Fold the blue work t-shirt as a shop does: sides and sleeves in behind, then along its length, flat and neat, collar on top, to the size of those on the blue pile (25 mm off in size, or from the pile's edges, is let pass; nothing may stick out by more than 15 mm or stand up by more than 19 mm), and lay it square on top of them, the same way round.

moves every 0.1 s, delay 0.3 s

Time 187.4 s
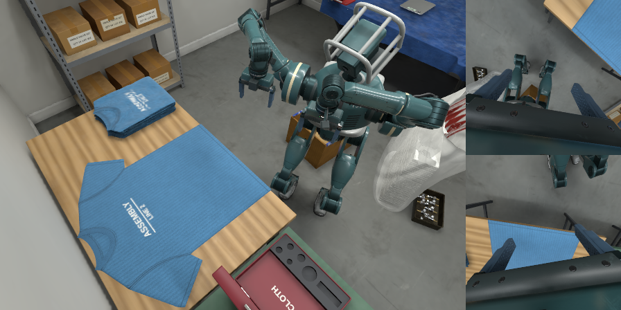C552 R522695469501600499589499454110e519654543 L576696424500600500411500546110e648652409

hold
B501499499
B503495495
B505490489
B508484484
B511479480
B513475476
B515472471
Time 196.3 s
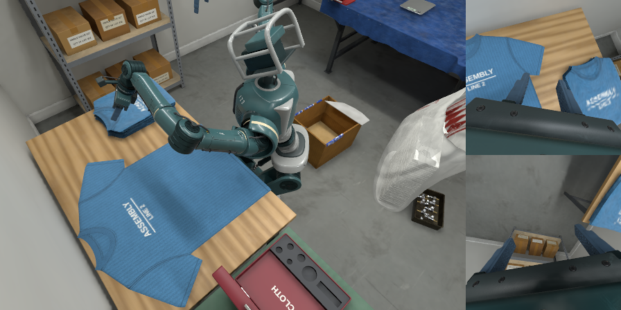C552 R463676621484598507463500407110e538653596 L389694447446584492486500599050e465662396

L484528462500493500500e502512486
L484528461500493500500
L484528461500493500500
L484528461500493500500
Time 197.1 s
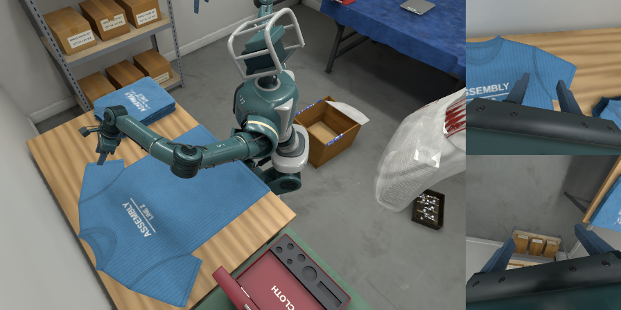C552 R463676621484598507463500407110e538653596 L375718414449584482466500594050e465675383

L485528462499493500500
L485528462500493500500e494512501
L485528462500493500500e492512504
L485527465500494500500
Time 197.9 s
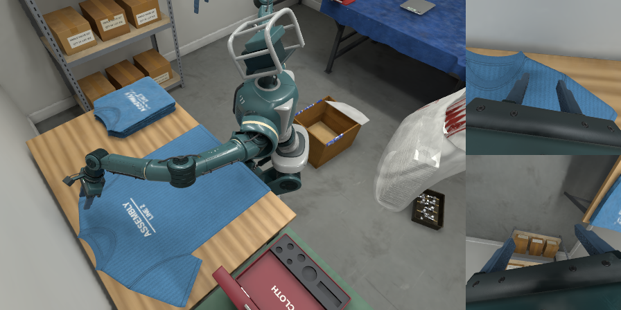C552 R463676621484598507463501407110e538653596 L361743382454584472448500585050e460688382

hold
R501500500500501500500
R502500502499502501500
R503500504498504502500
R505500505497507503500
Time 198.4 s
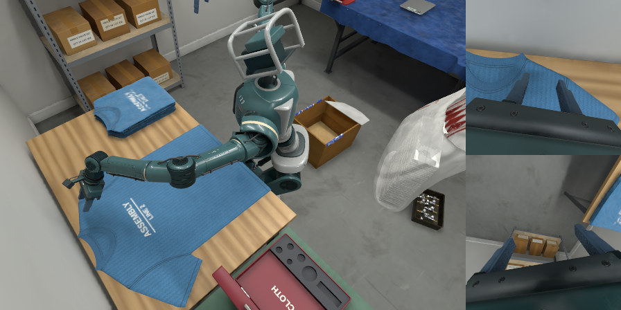C552 R463676621484598507463501407110e538653596 L361743382453584471447500585050e460689382

R507500506496510504500
R509501508495512505500
R510502510494514506500
R511502511492517507500
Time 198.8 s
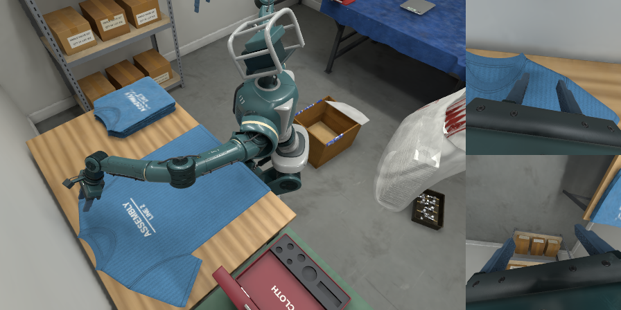C552 R465676622482598506457497410110e539654597 L361743382453584471447500585050e460689382

R511503510491518507500
R511505510489519507500
R510506510487521507500
R509507510485522508500e516523513
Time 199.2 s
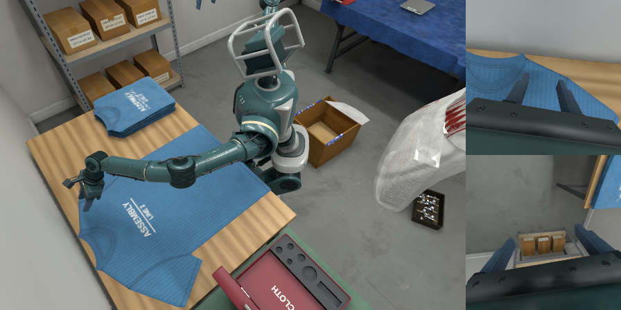C552 R469677626474596501439484422110e546658600 L361743382453584471447500585050e460689382

R508509508484523508500e517527514
R505511507482523507500e515528513
R502511505480523507500e512529512
R499513502477523506500e509532512
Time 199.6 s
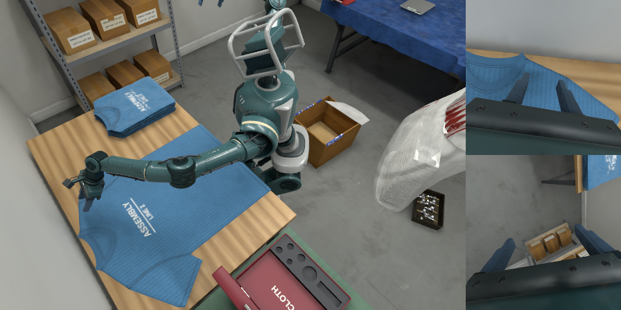C552 R473679630462592493422464449110e553665605 L361743382453584471447500585050e460689382

R495514498475522505500e505534512
R489515494473520504500e501536512
R484518488470518502500e495539512
R477521481468516500500e487542512
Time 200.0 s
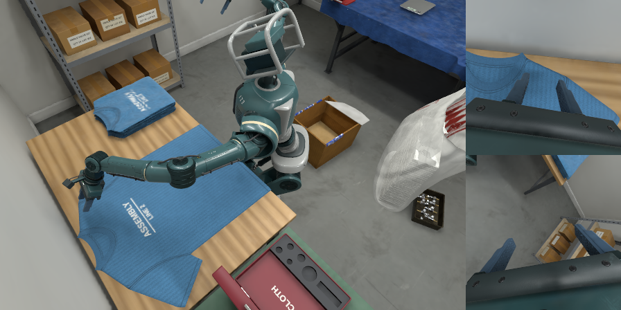C552 R475684632448584483416446492110e559678610 L361743382453584471447500585050e460689382

R469524471468512497500e480543511
R461525459468507493500e469542508
R456523446469503489500e459538505 Le500500500
R454520433473499487500e454533501
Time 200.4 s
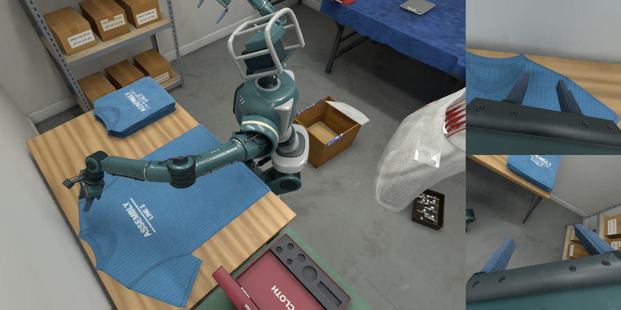C552 R468692627437570465423450538110e557695615 L361743382453584471447500585050e460689382

R456512420478494486500e447524497
R462507412482492484500e443517492
R470500405486491482500e442507488
R479496400491490482500e443498484
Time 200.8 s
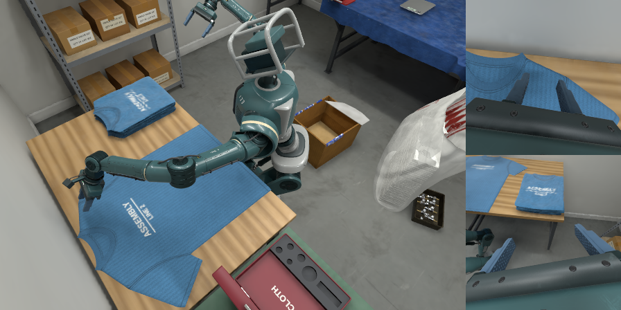C552 R449702604444556440421483559110e540712618 L361743382453584471447500585050e460689382

R490493398496489482500e442489479
R501493399501490482500e445483475
R511495403506491483500e450477472
R519499409510493485500e455471469 Le500500500
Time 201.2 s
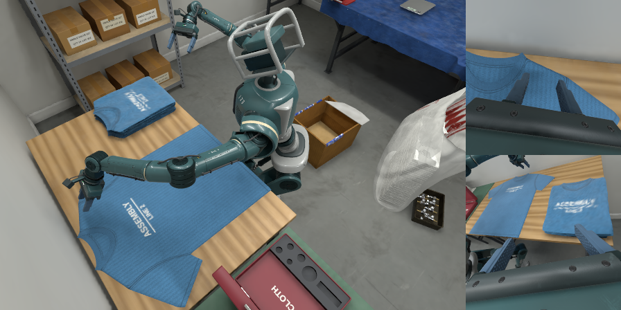C552 R434703563467553422414517547110e515715613 L361743382453584471447500585050e460689382

R526504416513495486500e462465467
R531510426515497488500e467463464
R533514436517498490500e473463463
R534519447519500492500e479463463
